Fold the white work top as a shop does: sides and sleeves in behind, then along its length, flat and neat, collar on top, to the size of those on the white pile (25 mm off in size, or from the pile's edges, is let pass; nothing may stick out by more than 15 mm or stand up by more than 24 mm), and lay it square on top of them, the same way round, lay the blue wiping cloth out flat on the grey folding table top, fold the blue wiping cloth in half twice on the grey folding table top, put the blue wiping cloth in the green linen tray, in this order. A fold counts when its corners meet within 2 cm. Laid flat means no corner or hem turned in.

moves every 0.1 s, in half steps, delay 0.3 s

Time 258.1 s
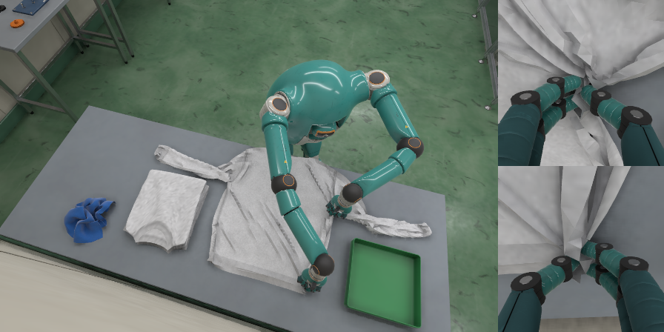C562 R557804273494598482596500471000t500493647i512506648m488506648e530736352 L595804349499600501568502427000t500508647i512492648m488494648e656734390

hold
Li500514494
hold
R500502500
R498498501 L498494501
R497494502498500501500 L492486503498500501500
R494486502496500501500 L484474506496500501500
R491480501t500516493i500489495m500489495 L480466506
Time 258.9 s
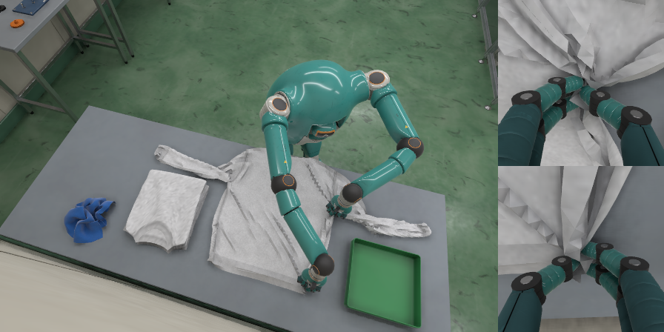C562 R557804273494598482596500471000t500493647i512506648m488506648e530736352 L595804349499600501568502427000t500507646i512494647m488495647e656734390

R489476502497500499500t500511495i500492496m500492496 L478462507497500499500
R491478504498500501500 L477462508497500499500
R489480505497500502500 L477464508497500499500
R489480505 L477466508497500502500
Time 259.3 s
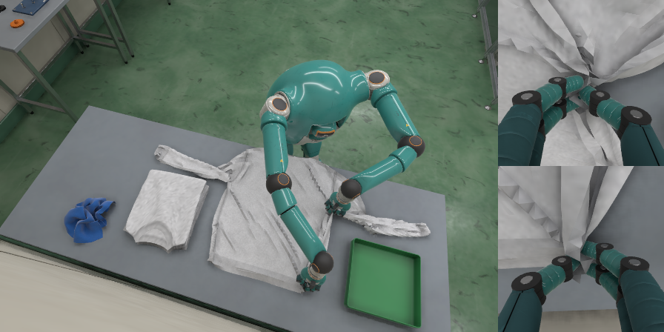C562 R555800274494598479596500471000t500493647i512506648m488506648e526733352 L592798350499600499568500427000t500506646i512494647m488495647e655731390

R486480505497500499500 L473468511
R486484505496500501500 L472470512
R482486505 L469474511498500501500
R480488506497500502500 L466478511498500504500
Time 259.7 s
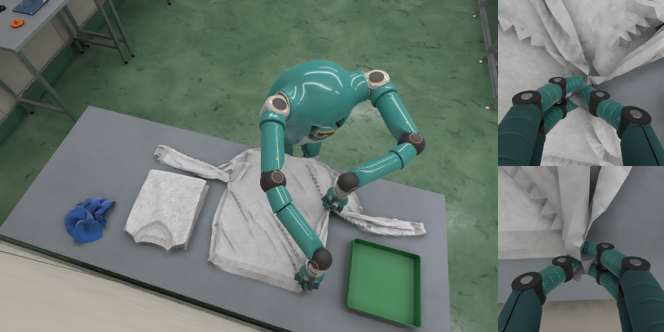C562 R553796275493597477596500471000t500493647i512507648m488506648e520729352 L587791351498600496568499427000t500506646i512494647m488495647e653727389

R480488506 L465476512498500504500
R480488506496500501500 L466476513499500503500
R480486506 L466478513499500503500
R480488506497500502500 L465480512498500504500
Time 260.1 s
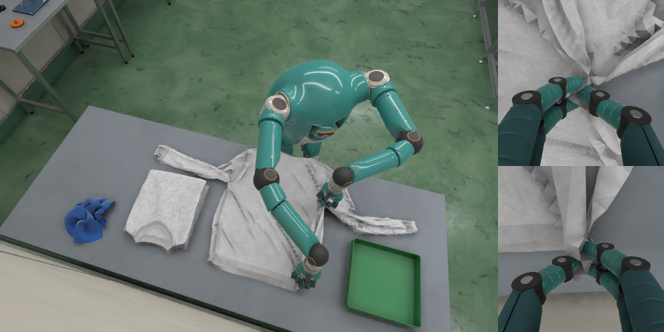C562 R549793276492596474596500471000t500493647i512507648m488506648e514726353 L580785354497600495568499427000t500506646i512494647m488495647e649724389

R480490506497500502500 L465484512
R480494506 L465490512499500503500
R479500505497500499500 L465498512499500503500
R479506505 L463506510499500503500
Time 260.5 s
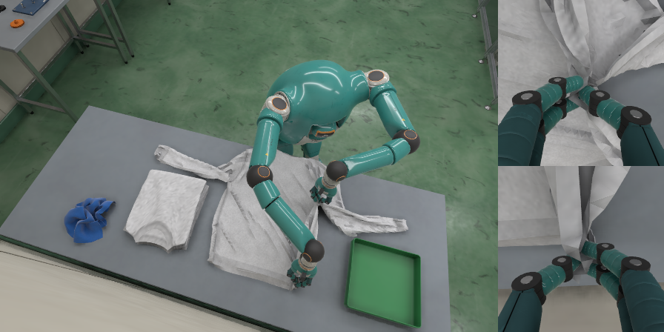C562 R544790277491595472596500471000t500493647i512507648m488506648e508724354 L572780356494600494568499427000t500506646i512494647m488495647e645721389

R480508506498500501500 L462514511
R480510506498500501500 L465516512501500502500
R480512506498500501500 L466518513
R480512506498500501500 L465520512499500503500
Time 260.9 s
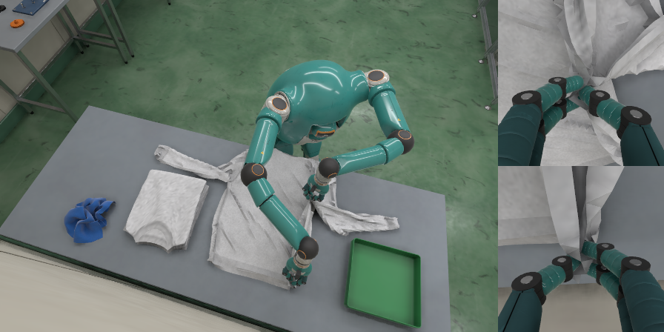C562 R540790278491595470596500471000t500493647i512507648m488506648e503723356 L564780359493600494568500427000t500506646i512494647m488495647e639721388

R480510506 L463520513499500503500
R480512506497500499500 L466520513501500502500
R482512505 L466522511501500502500
R483514504 L468526510
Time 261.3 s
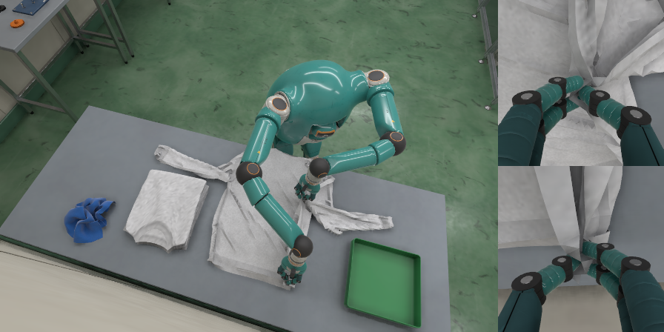C562 R536793279490594469596500471000t500493647i512507648m488506648e499723357 L556785362492599494568501427000t500506646i512494647m488495647e633723388

R483514504 L469528511
R483516504 L471528510
R488514503 L475524510
R492510503 L483518507
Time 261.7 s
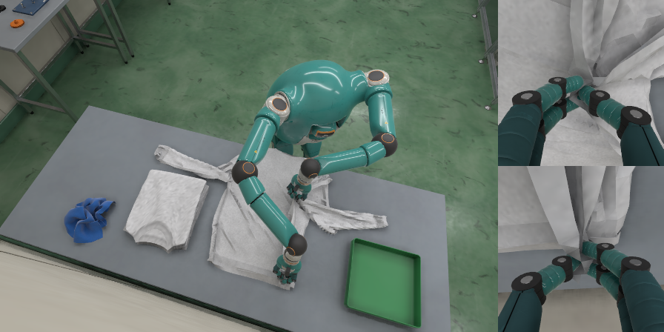C562 R532795280490594468596500471000t500493647i512507648m488506648e495724358 L549790364491599495568502427000t500506646i512494647m488495647e627726389

L491510504
R498502501
hold
hold
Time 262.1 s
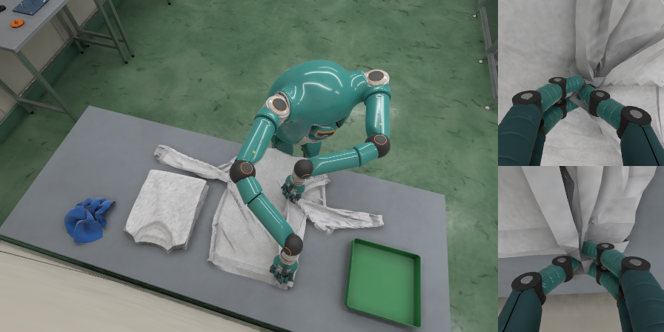C562 R530798281490594468596500471000t500493647i512507648m488506648e493725359 L544794366491599495568502427000t500506646i512494647m488495647e621729389

hold
hold
hold
R498498501
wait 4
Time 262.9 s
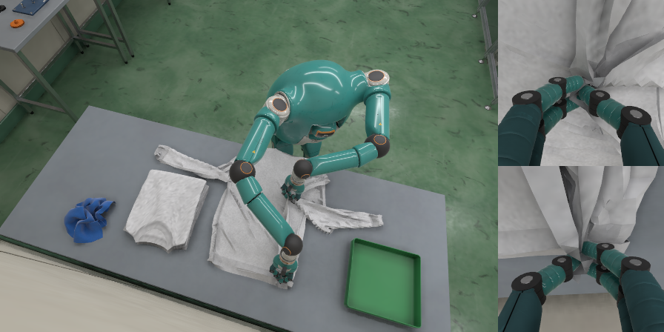C562 R529798281490594468596500471000t500493647i512507648m488506648e493725359 L544794366491599495568502427000t500506646i512494647m488495647e621730390

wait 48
R496504501503500501500 L495508503502500499500
R491508501504500499500 L492516506502500496500
R489510502506500498500 L487520506502500496500
R489510502508500497500 L486520505502500496500
R491510501509500499500 L489518505502500496500
R491508501506498498500 L489516505
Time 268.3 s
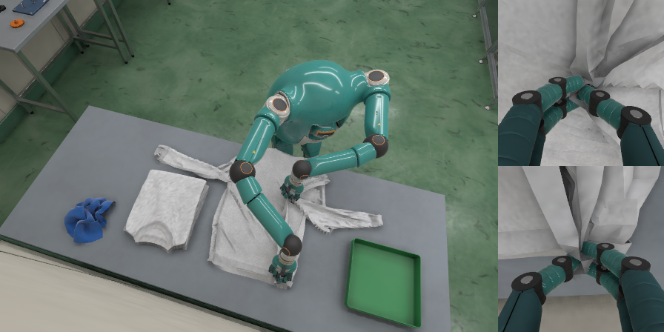C562 R528799281490595469596500471000t500493647i512507648m488506648e493725359 L543796366492600496568502427000t500506646i512495647m488495647e619730390

R494506502504498499500 L492512503
hold
hold
hold
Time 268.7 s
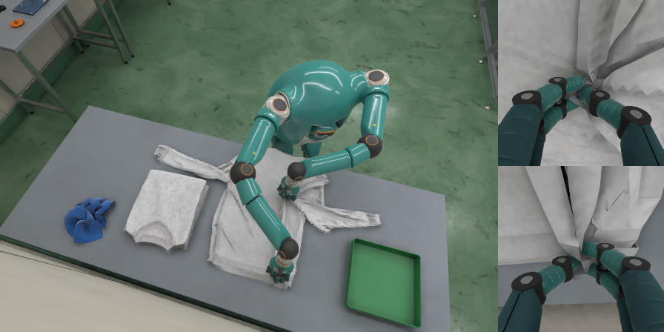C562 R526801282492596474596500471000t500493647i512507648m488506648e493726359 L541800367494600497569502427000t500506646i512495647m488495647e615733391

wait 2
L500500500502500499500
hold
Rt500507496i500494497m500495497 Lt500488493i500509495m500509495
R497500499t500504497i500497498m500497498 L497500499t500495497i500504498m500504498
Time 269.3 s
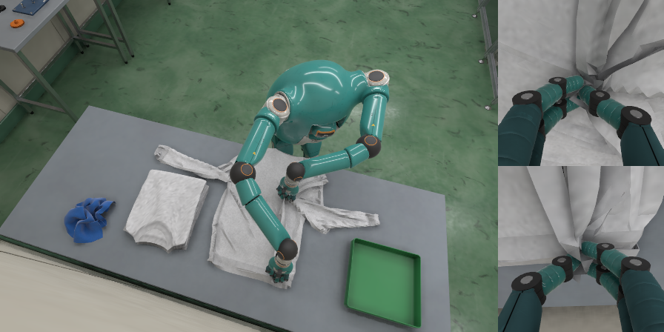C562 R526801282492597475596501471000t500493647i512507648m488506648e493727359 L540801367494600497568502427000t500506646i512495647m488495647e615733391

R494498502t500492499i500507499m500508499 L492500503t500509499i500491499m500491499
R488498503t500496499i500501499m500502499 L490498507t500505500i500497500m500497500
R484496506t500490499i500509499m500510500 L488496508t500511500i500489500m500489500
R482492510t500485500i500515500m500515500 L487492506t500515500i500484500m500484500
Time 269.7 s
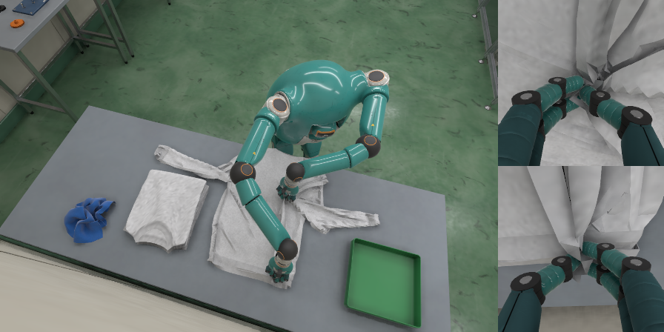C562 R526801282492597475596501471000t500493646i512507647m488506647e493727359 L540801367495600498569502427000t500507646i512495647m488494647e614733391

R478482515t500479500i500522500m500522500 L486484505t500520500i500478500m500478500
R475472520502498499500 L489474505
R471464529503494501500m500510500 L493466504501500497500
R472458533506492501500 L497464502
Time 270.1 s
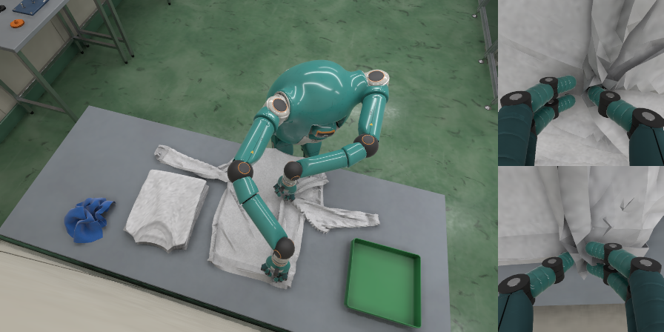C562 R523800283492597475596501471017t500482645i512516646m488516646e490726360 L538800369495600498568502427018t500519645i512484646m488484647e612733392

R472456538506492501500e464468529 L500464500501500497500
R474458540504490499500 L504464499
R474458540507490500500 L504462499501500497500
R474458540507492500500 L504464499502500496500
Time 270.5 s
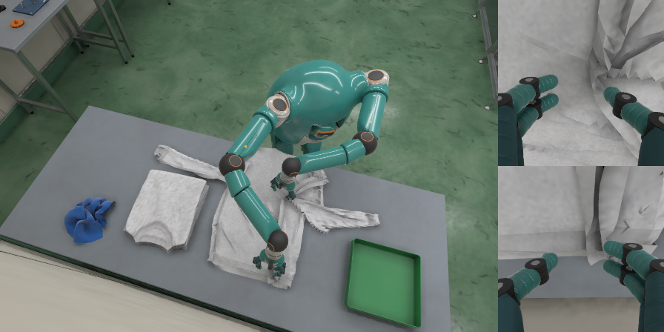C562 R517793289492597477597502475049t500466645i512532646m488532646e483721365 L536793369496600498568501427049t500533645i512468646m488467647e610729393

R475456541506492501500 L503462498
R475458541506490501500 L506466498502500499500
R479466533506492501500 L506472498501500497500
R484476523504494499500 L504478499
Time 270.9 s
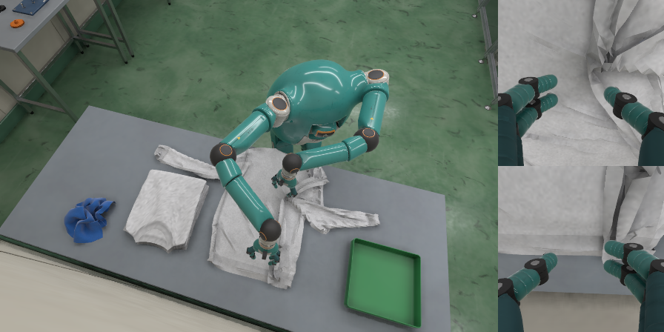C562 R511784297494598480598503482049t500466645i512533646m488533646e475715372 L537785369498600498568500427049t500533645i512467646m488467647e609724393

R492486513 L500488500502500499500
hold
hold
hold
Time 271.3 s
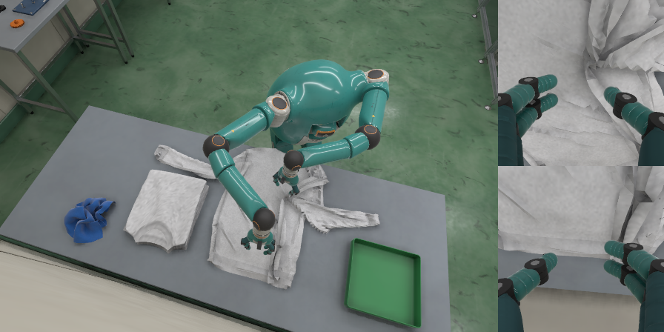C562 R506776305494598483599504488050t500466645i512533646m488533646e470712378 L538779369500600499568500427049t500533645i512467646m488467647e609721394

R513500513503494501500 L521500503500506500500
R532500529506484501500 L547498505500514500500
R553498546507476500500 L574496506500522500500
R566498559507470500500 L592494508500528500500
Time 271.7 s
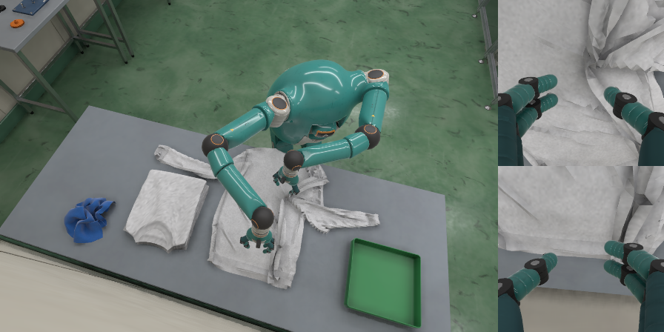C562 R506776305495598483599503488050t500466645i512533646m488533646e469712378 L538778369500600500568500427049t500533645i512467646m488467647e609720394

R571500566510466501500 L602494508500532500500
R572500567510466501500 L603494510502532499500
R574500566510466501500e515492487 L602494508502532499500
R574500563510466501500 L602496508502532499500
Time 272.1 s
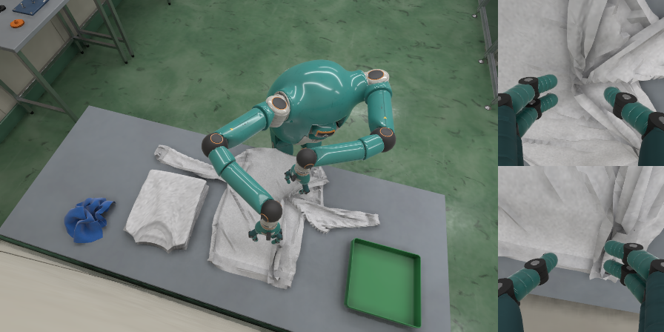C562 R516775315497599487600504504050t500466645i512533646m488533646e469712379 L552778370499600499557500418049t500533645i512467646m488467647e625720390

R574500563512466499500 L602496508502532499500
R573502562512466499500 L602496511502532499500t500501500
R571500558509468499500 L600496512501530497500
R571500556507470500500e537492473 L599498515501528497500i500499500
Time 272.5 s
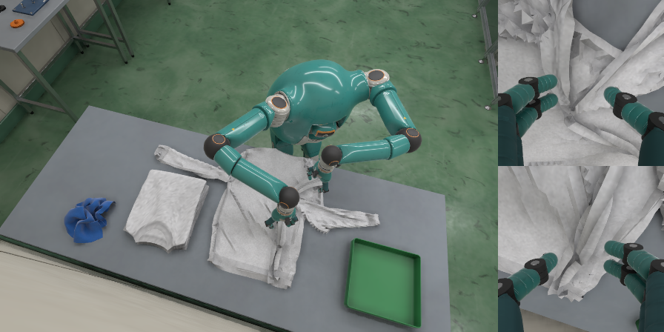C562 R532775329498600493595504530050t500466645i512533646m488533646e472710376 L575776373499600499535500406049t500533645i512467646m488467647e648719389

R568500551504474499500 L599498515502528499500
R566500547503478501500 L600500517502528499500t500501500m500499500
R565500543502478499500 L599498518500528500500
R565504543502478499500 L598500521500526500500i500499500
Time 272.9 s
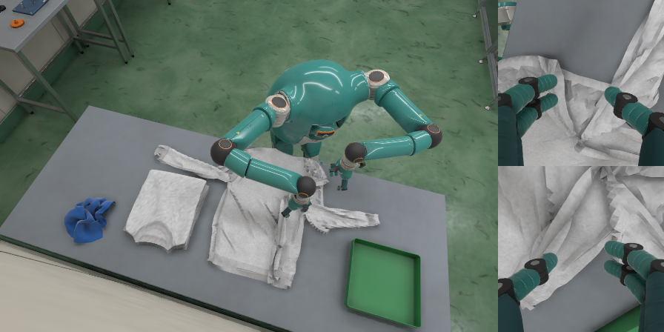C562 R547776342499600499585501552050t500466645i512533646m488533646e478710371 L596776375500600499513499401050t500534645i512467646m488467647e669720395

R567502542500478500500 L601500521500526500500
R566500540500478500500 L601500521502526499500t500501500m500499500
R566498540500478500500 L601502521502526499500e569494577
R564500541500478500500 L598502521502526499500t500501500i500499500m500499500
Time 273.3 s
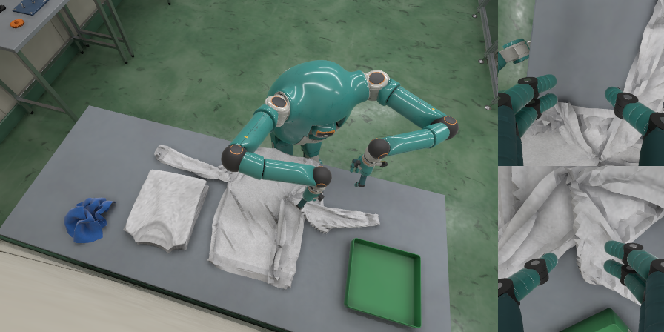C562 R561776352499600500575500566050t500466645i512533646m488533646e488710365 L618776380499600499492499400051t500535645i512466646m488466647e688722406

R565500543502478499500 L598500523500528500500
R565502543502478499500 L599502525500528500500t500501500i500499500m500499500
R567498542499478498500e572494485 L599500522499526498500
R566500540499478498500 L599500522501526497500t500501500i500499500m500499500
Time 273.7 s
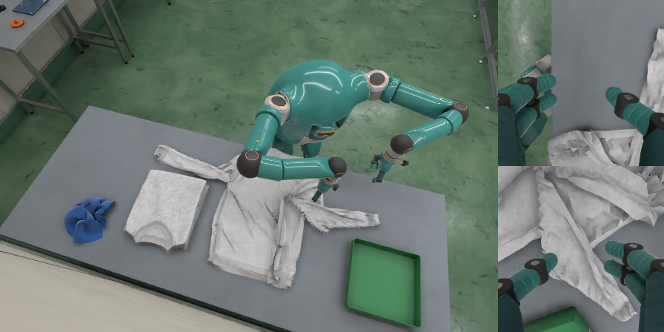C562 R575776361499600500563501577050t500466645i512533646m488533646e502709359 L640776384499600500473500404053t500535645i512466646m488466647e704721423

R564500541500478500500 L599500522502528499500e528482587
R563498540500480500500 L596500520500526500500
R551500533502484499500 L578500515500520500500
R536502524502488499500 L556500511500516500500
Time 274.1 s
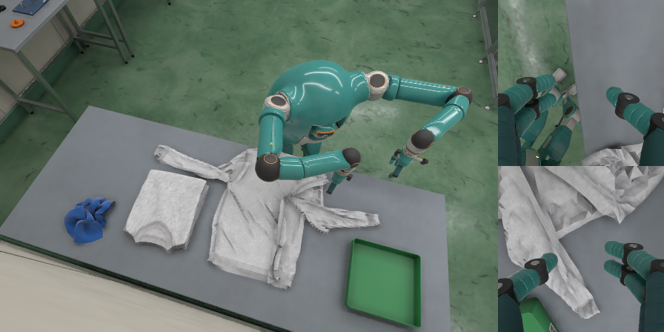C562 R590776371499600500550501587050t500466645i512533646m488533646e517709355 L661776390500600500454500411054t500536645i512465646m488465647e714720443

R519500511500492500500 L529498504
hold
L500500500
hold
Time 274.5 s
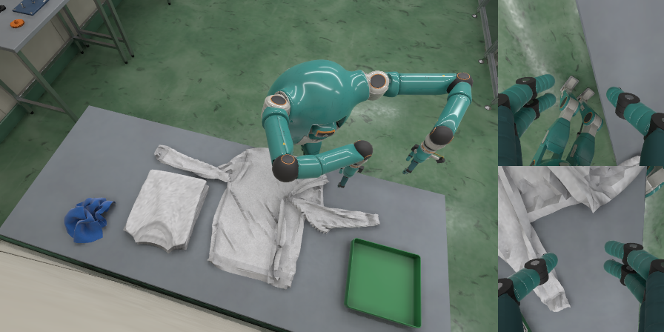C562 R601776378499600500539500592050t500466645i512533646m488533646e530709355 L678776393499600500441499419055t500536645i512465646m488465647e717717457

hold
B499501495
B498503486
B497506475
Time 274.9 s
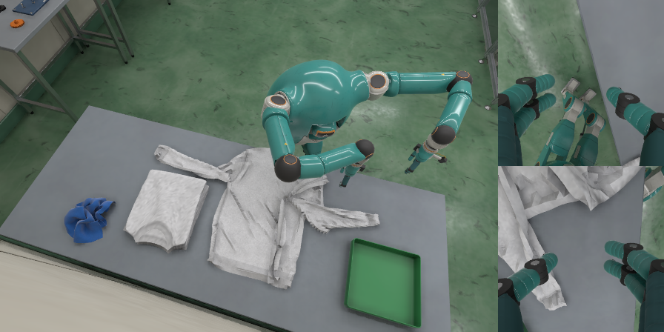C562 R601776378499600500537501593050t500466645i512533646m488533646e531709355 L679776394499600500440500420055t500536645i512465646m488465647e717717458

B495509465
B494511456
B493513448
B492515441
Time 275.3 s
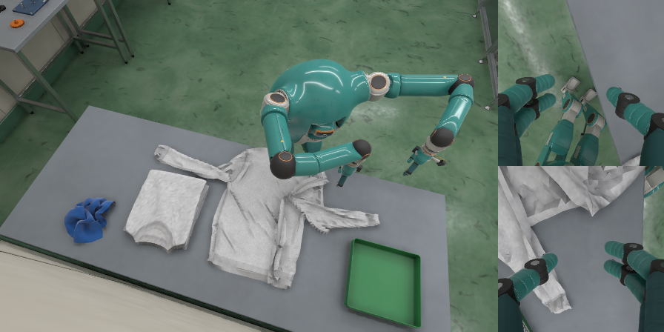C562 R598776379499600500542500591050t500466645i512533646m488533646e528709358 L676776390499600500436500423055t500536645i512465646m488465647e717717454

B492517434
B491518429
B491519424
B490519421
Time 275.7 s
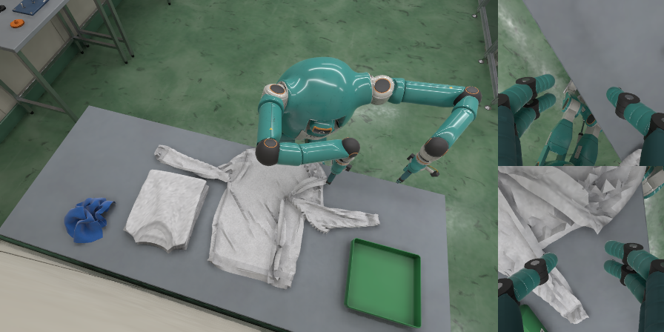C562 R588776381499600500556500583050t500466645i512533646m488533646e516709371 L667776379499600500424500434055t500536645i512465646m488465647e718717437

B490520419
B490520419
B490520420
B490520422
